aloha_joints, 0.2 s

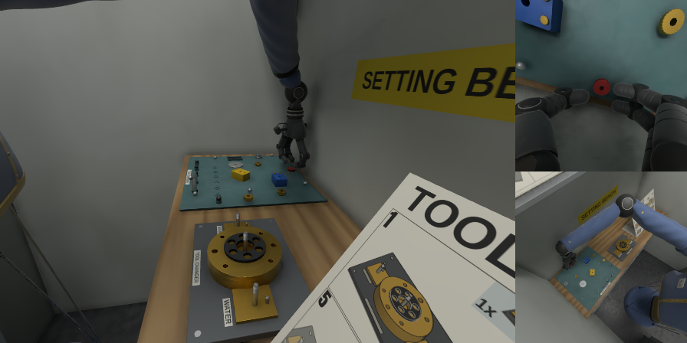R joints 110 6 -127 70 -61 26 71, 953 -1 34, 7 -1 -100, 9 100 0, 36, tips 0 -30 159, 15 28 160, -15 28 160. Torso joints 617. Camera 394 -649 328, 49 79 -37, 86 -51 5
[1.921, 0.109, -2.225, 1.227, -1.069, 0.454, 1.233, 0.23, 0.000, -0.030, 0.159, 0.015, 0.028, 0.160, -0.015, 0.028, 0.160, 0.617]

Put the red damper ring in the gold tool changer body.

[1.915, 0.110, -2.224, 1.232, -1.066, 0.446, 1.237, 0.23, 0.000, -0.030, 0.159, 0.015, 0.028, 0.160, -0.015, 0.028, 0.160, 0.617]
